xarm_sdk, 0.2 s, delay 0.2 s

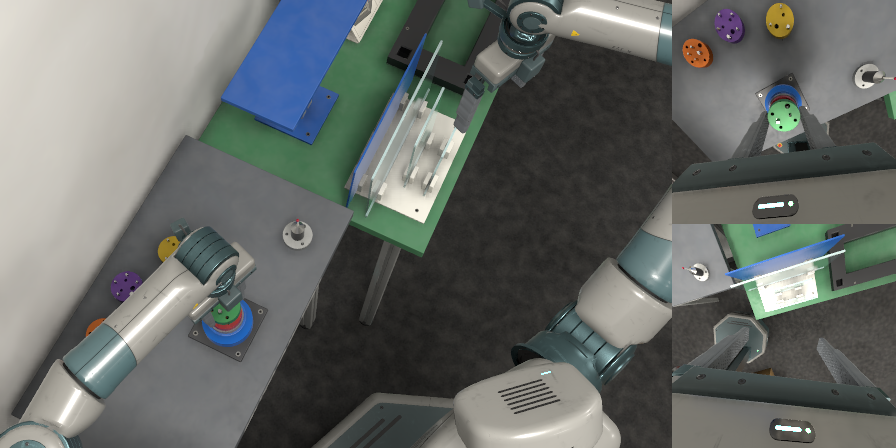R 457 -416 300, 0 0 -100, 0 -100 0, 128. L 514 120 116, 0 0 -100, 8 -100 0, 57. Base. Camera 173 246 1373, 25 -28 -93, -65 -75 5
right.set_servo_cartesian([457.1, -416.0, 300.4, -179.9, 0.2, 0.0])
right.set_gripper_position(850)
left.set_servo_cartesian([514.0, 120.3, 115.7, 179.8, -0.3, 4.3])
left.set_gripper_position(377)
base.move(0.0, 0.0, 0.0)

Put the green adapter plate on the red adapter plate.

right.set_servo_cartesian([456.5, -415.7, 300.9, -179.8, 0.1, 0.0])
left.set_servo_cartesian([512.9, 120.9, 110.0, 179.8, -0.2, 4.0])
left.set_gripper_position(305)
base.move(0.0, -0.2, 0.0)
